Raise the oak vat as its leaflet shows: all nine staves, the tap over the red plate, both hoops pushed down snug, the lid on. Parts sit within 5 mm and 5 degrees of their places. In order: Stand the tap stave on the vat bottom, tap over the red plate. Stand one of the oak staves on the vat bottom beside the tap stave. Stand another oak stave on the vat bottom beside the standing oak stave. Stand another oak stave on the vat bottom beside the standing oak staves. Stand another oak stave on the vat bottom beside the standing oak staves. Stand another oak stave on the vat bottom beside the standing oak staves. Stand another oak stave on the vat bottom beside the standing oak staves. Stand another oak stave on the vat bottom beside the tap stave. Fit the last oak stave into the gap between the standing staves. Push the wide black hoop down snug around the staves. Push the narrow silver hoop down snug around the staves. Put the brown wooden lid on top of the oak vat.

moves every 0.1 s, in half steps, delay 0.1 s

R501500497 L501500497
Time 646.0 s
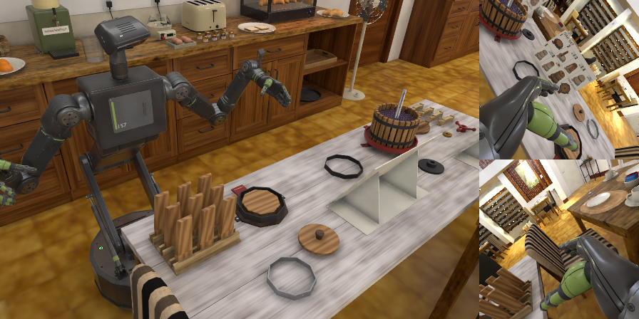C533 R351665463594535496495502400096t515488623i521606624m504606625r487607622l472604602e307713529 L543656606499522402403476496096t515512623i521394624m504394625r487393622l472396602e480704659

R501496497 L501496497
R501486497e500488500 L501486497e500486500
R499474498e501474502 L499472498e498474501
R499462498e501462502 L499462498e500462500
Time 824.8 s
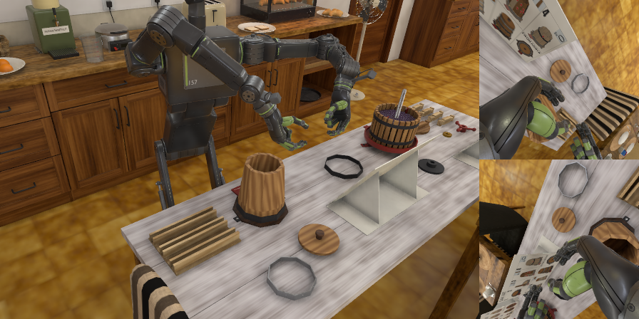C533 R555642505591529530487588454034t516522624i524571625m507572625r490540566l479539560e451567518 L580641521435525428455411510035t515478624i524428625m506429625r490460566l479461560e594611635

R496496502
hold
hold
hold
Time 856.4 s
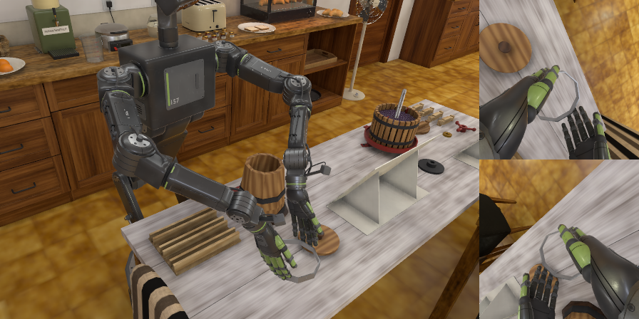C533 R545687439572537558499585447030t556604574i527643596m505655601r482646596l460623585e439622443 L547688445462543418441420486030t555396575i527356597m504346601r482354596l460377585e554623553

R516406569 L484400523487506510500m499514513r502515514e525464539
R518414578511498491500r502485514 L485406533r502514513e526466552
R519422586m496486513 L484412542487508510500e527472558
R516424594r503485515e507490501 L483420550m499514513r501515514e523478564
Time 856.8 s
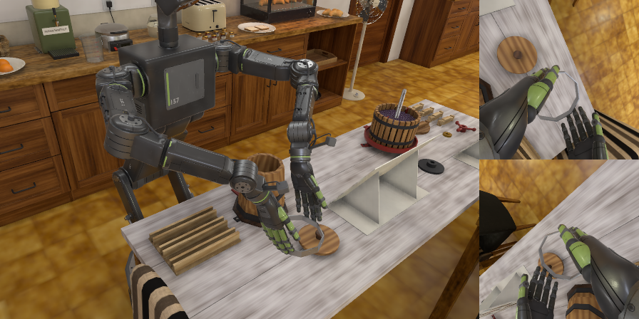C533 R545669447573538557499584446030t556604574i527643596m505654601r482646596l460623585e437609441 L549669453461542418442420486030t555396575i527356597m505346601r482354597l460377585e560612562

R516418598511498491500m496486513e506454508 L482424552485508511500e523480569
R514424597e516440515 L480430553e519484570
R517426595511498491500m496485514r503486514e518448516 L483428554485508511500m499514514r501516515e511486568
R516438594 L481434550m498514514
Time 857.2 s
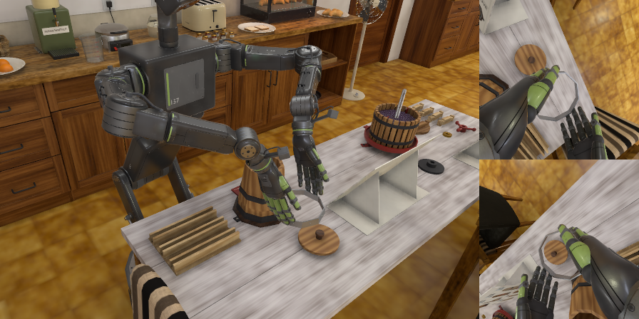C533 R546655461574538556498584446030t556604574i527643596m505654600r482646596l460623585e437595443 L550655467460541418442419488030t555396575i527356597m505347601r482354597l460377585e565604577

R515442586m496484515 L481438544487508510500
R513452571 L478452530488508512500
R512462556512498488500 L480466514r501517515
R512476541m496483516r504485514 L479480498487506510500
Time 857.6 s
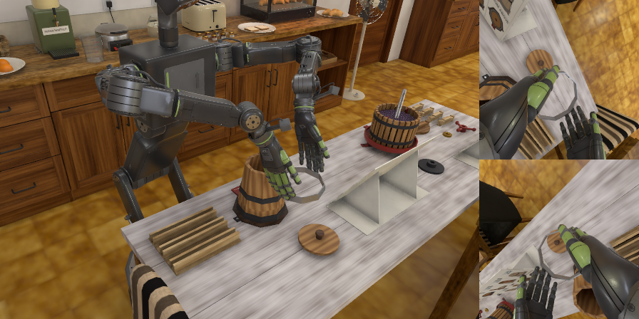C533 R547645474573539556496584446030t556604574i527643596m505655600r482646596l460623585e440586447 L551644479458540418443419489030t555396575i527356597m505346601r482354596l460377585e566601590

L477488488
Rm495483517 L475492485487506510500r501518516
Rm495482517r504483515
Rr504482516
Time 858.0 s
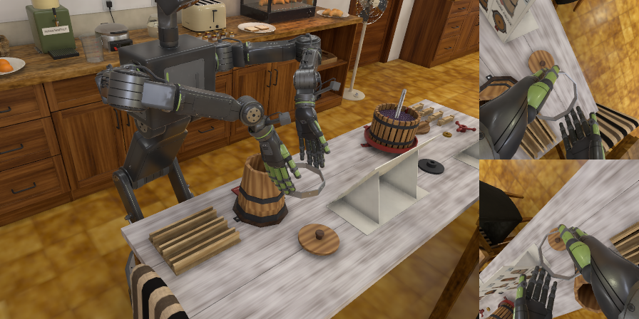C533 R547643476574539555496584446031t556604574i527643596m505655600r482646596l460623585e440584447 L551642481458540419443418490030t555396575i527356597m505346601r482354596l460377585e566600593

Rm496481517 L474494486m498514513r501518517
Rr505483515 Lr501519517 B499500500
Rr505483515 B498501500
Rm496482516r505483515 Lm498515514 B497502500
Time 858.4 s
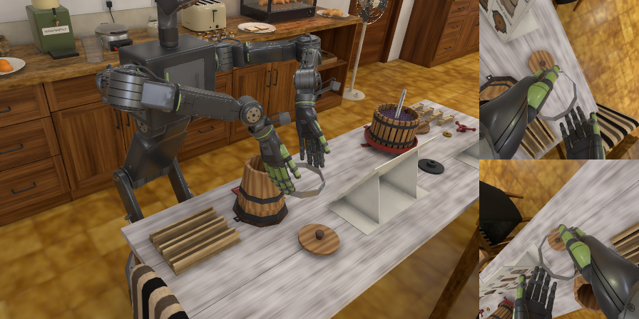C533 R547643476574539555496584446030t556604574i527643596m504654601r482645597l460623585e440584447 L551642481458540419443419490030t555396575i527356597m504346601r482354596l460377585e566600593

Lr501520518 B495502500
Lm499516514 B494502499
B493503499
Rm496481516r506483516 Lr501520518 B492503499
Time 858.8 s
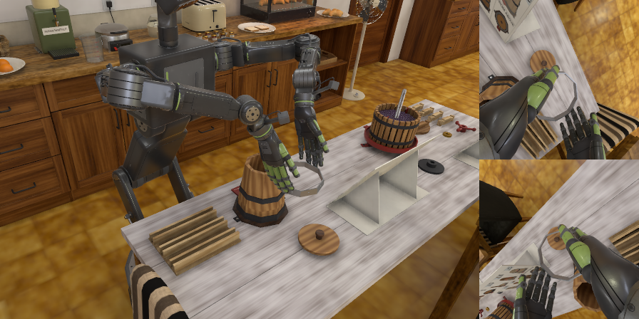C533 R546643477574539555496584446030t556604574i527643596m504654601r482645597l460623585e439584449 L550642483458540419443419489030t555396575i527356597m504346601r482354596l460377585e565600595

Lm498516514r501520518 B491503500
Lm498516515 B490503500
Lr502521517 B490504499
Rm495481517r505483515 Lr502520517 B490504499
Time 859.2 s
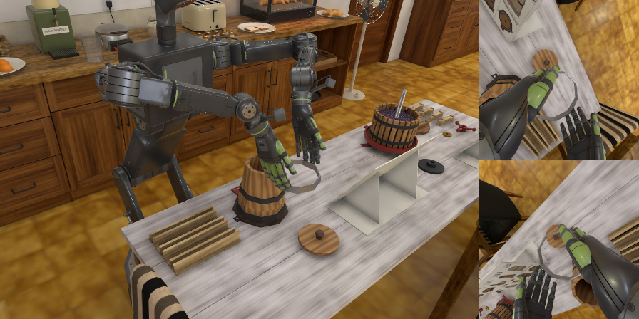C533 R544643481574539555496584446030t556604574i527643596m505653602r482645598l460623585e437584453 L549642486458540419443419489030t555396575i527356597m504347602r482355597l460377585e563600598

Lm499515514r502521517 B491504500
B491503500
Rm494481517 Lm498515514r501520517 B491503499
Rr506483515 B492503499
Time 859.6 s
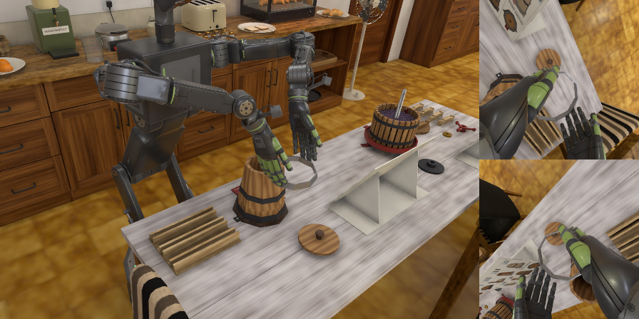C533 R542643485574539554495584446030t556604574i527643596m505654602r482645598l460623585e435584457 L547642490458540419443419489030t555396575i527356597m505347602r483355597l460377585e562600602

B493503500
B494502500
Rr506483514 Lm498515514 B495502500
hold
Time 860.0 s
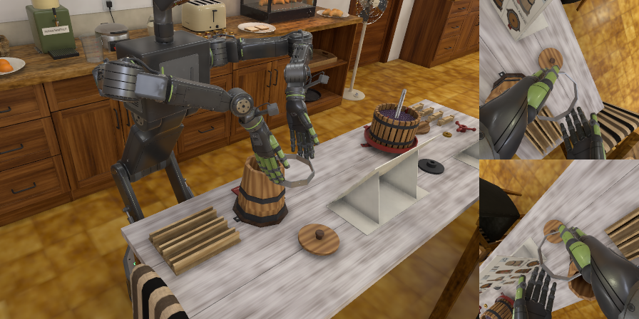C533 R541643488574539554495584446030t556604574i527643596m505654602r482645598l460623585e434584460 L545642493457540419443419490030t555396575i527356597m504347602r482355597l460377585e560600605

B498501500
Lm499515513
Rr505482515
Lm499514513 B498501499
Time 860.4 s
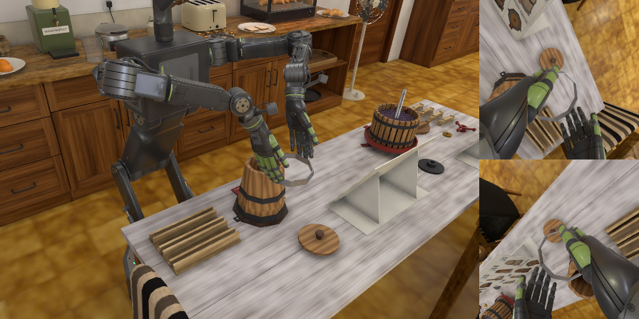C533 R540643488574539554495584446030t556604574i527643596m505654602r482645597l460623585e433584461 L545642494457540419443419490030t555396575i527356597m504347602r482355597l460377585e560600606

B496502499
Rm494481516r506482516 Lr501520518 B494502500
B493502500
Rm493481516 B492503500
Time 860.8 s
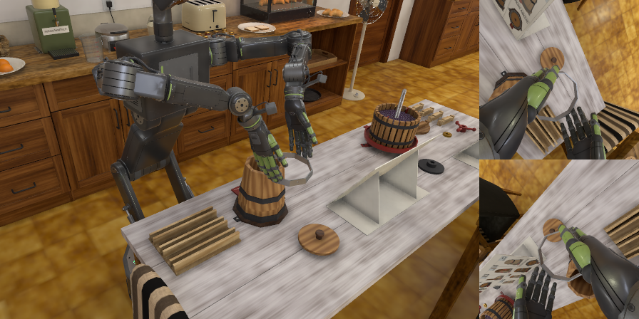C533 R540643490574539554495584446030t556604574i527643596m505653602r482644598l460623585e433584463 L544642495457541419443419490030t555396575i527356597m504346601r482354597l460377585e559600607

Rr505483515 B492503499
B491503499
Lm499515514 B491504499
Rr506484515 B490504500
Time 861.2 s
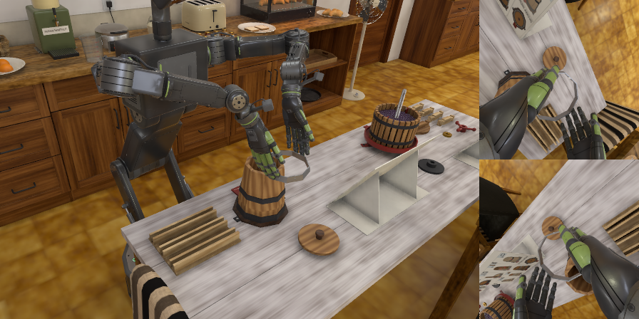C533 R538643493575539554495584446030t556604574i527643596m505653602r482644598l460623585e431584466 L542642499457540419443419490030t555396575i527356597m504346601r482354597l460377585e558600610

Lr502521518 B490504500
B490504499
Rr506485514 Lm499515515 B491504499
Lr501521518 B492503499
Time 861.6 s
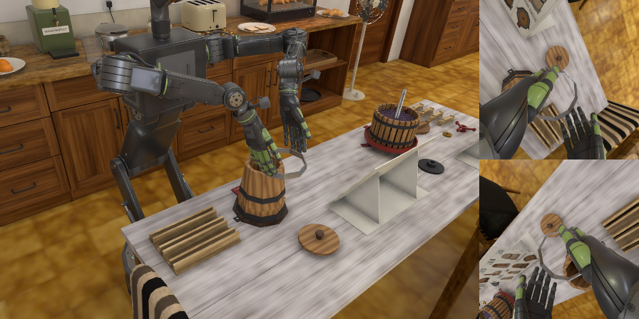C533 R536643497575539554495584446030t556604574i527643596m505653602r482645598l460623585e429584470 L540642503457540419443419490030t555396575i527356597m504346602r482354597l460377585e556600614

Rr506485514 Lm499515514r501522518 B493503500
Rr506485513 B493502500
Rm493481516 B494502500
B495502500
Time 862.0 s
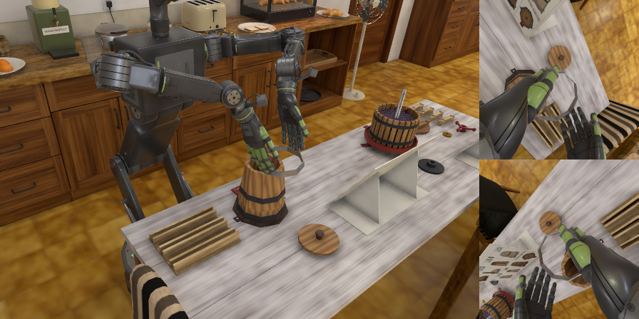C533 R535643500575539554495584446030t556604574i527643596m505654602r482645597l460623585e427584473 L539642506457540419443419490030t555396575i527356597m504347603r482356598l460377585e555600617

Rr506484514 Lm499514512
Rr506483515 Lm499513512 B499501500
Lr501520516 B499500499
Rm493480517 Lm499513511 B498500499
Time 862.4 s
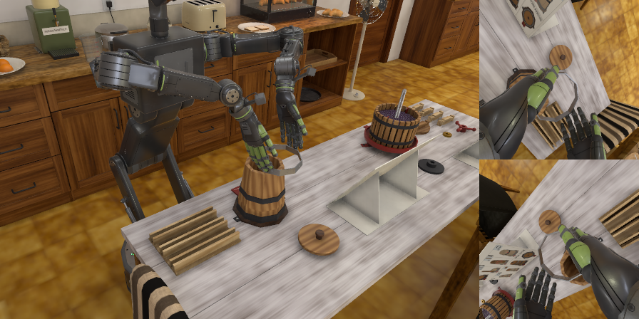C533 R534643502575539554495584446030t556604574i527643596m505654601r482645597l460623585e427584475 L538642507457540419443419490029t555396575i527356597m504348603r483356598l460377585e554600619

Lm499513512 B497501500
R511488528 B496502500
B495502500
Rr506483515 Lm499513512 B493503500
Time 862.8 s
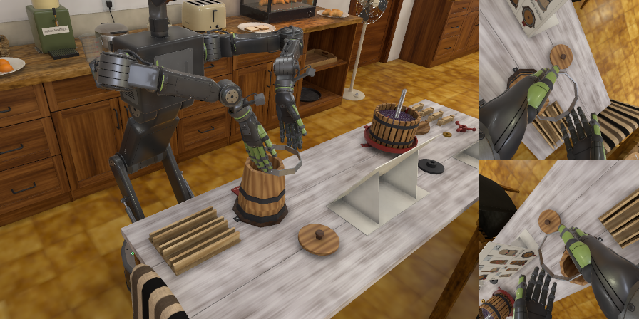C533 R533643502575539554495584446030t556604574i527643596m505654601r482645597l460623585e426584476 L538642508457541419443419490030t555396575i527356597m504347602r482355597l460377585e554600619

Rm493480517 B492503500
B491503499
Rm493480518 B491503499
B491504499
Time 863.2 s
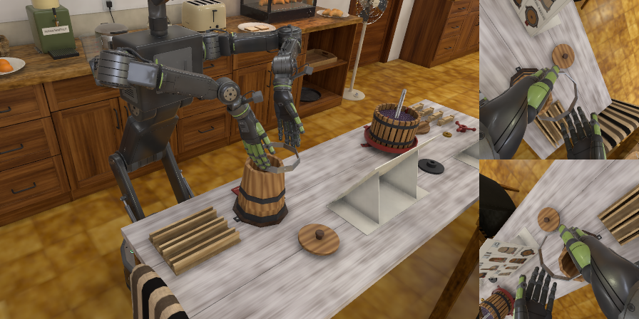C533 R532643506575539554495584446030t556604574i527643596m504654601r482645597l460623585e425584479 L536642511457540419443419490030t555396575i527356597m504347602r482355597l460377585e552600623

B491504499
Lm499512512 B490504500
Rm492480517r506483516 Lr501520518 B490504500
B491503499
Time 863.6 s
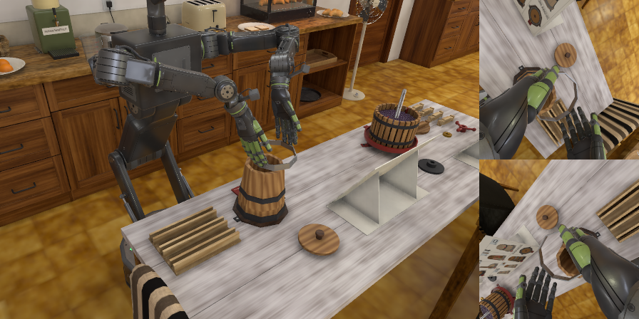C533 R530643509575539554495584446030t556604574i527643596m504654602r482645597l460623585e423584483 L535642515456540420443419490030t555396575i527356597m504347602r482355597l460377585e551600626

B492503499
Rm493480517r507483515 B493503500
Rr507484514 Lm499514513r501522519 B494502500
B495501500
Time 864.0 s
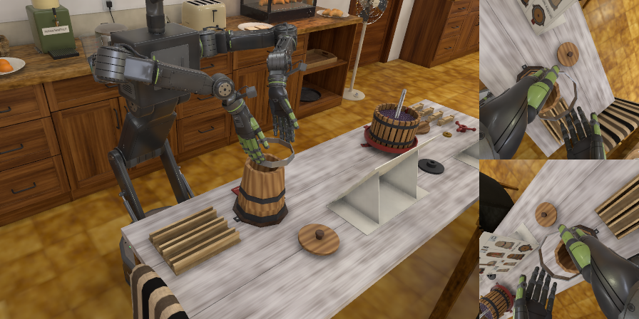C533 R528643513575539554495584446030t556604574i527643596m504653602r482645598l460623585e421584487 L533642518456540420443419490030t555396575i527356597m504346601r482354596l460377585e549600630

Rm493480516 B497501500
Lm499514513
B499501500
B497501499
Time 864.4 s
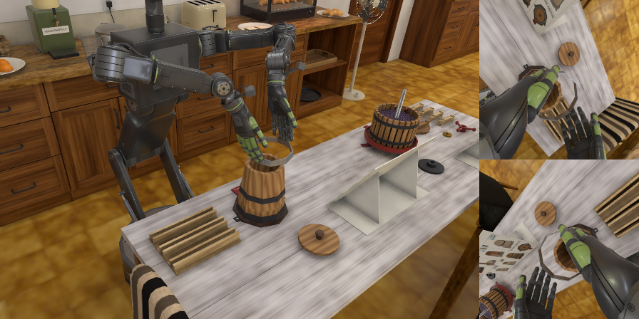C533 R528643514575539553495584446030t556604574i527643596m504653602r482644598l460623585e420584488 L532642520456540420443419490030t555396575i527356597m504346601r482354597l460377585e549600631

Rm493481516 Lm499514513 B495502499
Lr501522518 B493503500
B492503500
Lm499514513r501522518 B493503499
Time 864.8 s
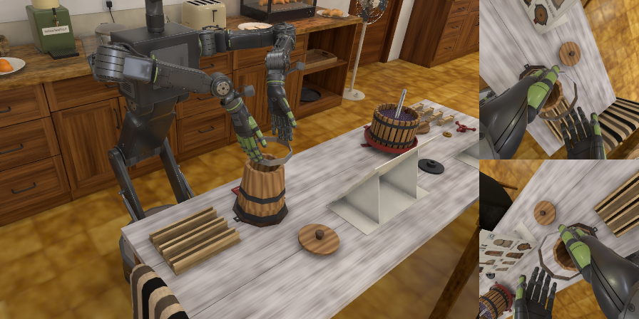C533 R527643515575539553495584446030t556604574i527643596m504653602r482645598l460623585e419584490 L531642521456541420443419490030t555396575i527356597m504347602r482355597l460377585e548600633

Lr501522518 B496502499
Rr507485513
hold
Rm493481516 Lm499513513
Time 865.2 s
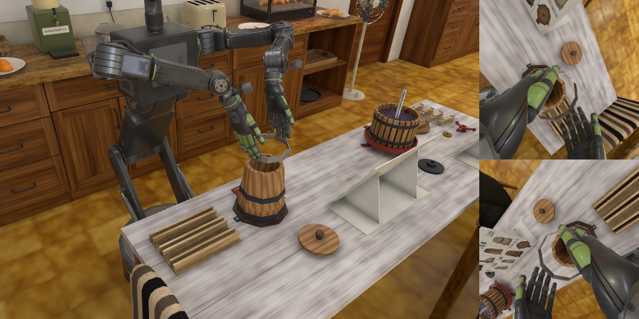C533 R526642518575539553495584446030t556604574i527643596m504653602r482645598l460623585e419584492 L530642524456540420443419490030t555396575i527356597m504347602r482355597l460377585e547600634

hold
hold
hold
Rm493481517
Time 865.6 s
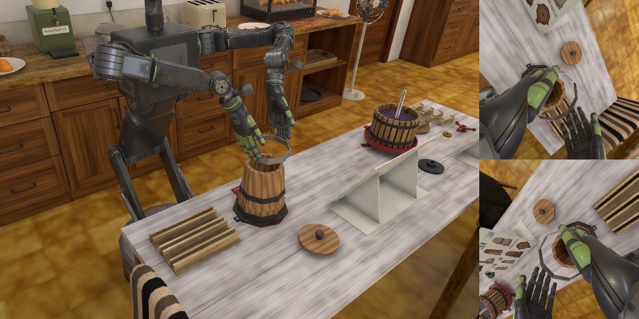C533 R526643517575539553495584446030t556604574i527643596m504653602r482645597l460623585e419584492 L530642523456541420443419490030t555396575i527356597m504347602r482355597l460377585e547600634

hold
hold
hold
R496498502500500500500 L496498502500500500500m499513512
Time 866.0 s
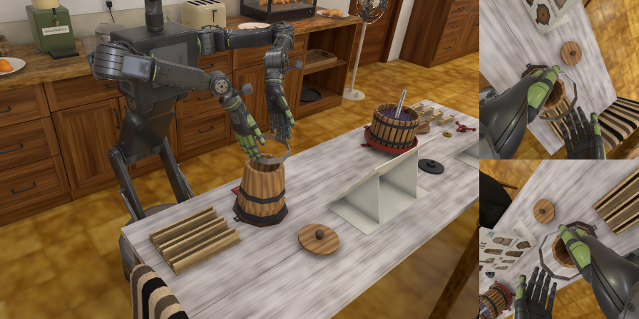C533 R526643518575539553495584446030t556604574i527643596m504654601r482645597l460623585e419584492 L530642523456540420443419490030t555396575i527356597m504347602r482355597l460377585e547600634

R498502505r507484515 L492504502498500501500
R504512518508496490500m494482514 L477518493486502508500m500511509
R507526530511492486500r505490508 L466536489478504514500r502515511
R502540534508492488500m495485511r505491507 L468546493480504514500m500508507r502514511
